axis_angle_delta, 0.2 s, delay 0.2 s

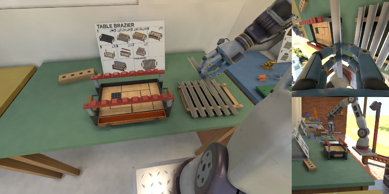R 683 -120 189, 1 65 -76, -3 -76 -66, 0, tips 18 -4 145, 18 8 145, -18 9 145, -18 -4 145. Base. Camera 307 179 503, 65 -9 -76, -14 -99 0

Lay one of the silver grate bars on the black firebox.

position: 0.1 6.0 0.1; rotation: 1.00 -0.05 0.08 0.7; thumb: 0.0 0.9 -0.5; index: 0.0 -1.6 -0.8; middle: 0.0 -1.6 -0.8; ring: 0.0 1.6 -0.9
base: 0.0 0.0 0.0
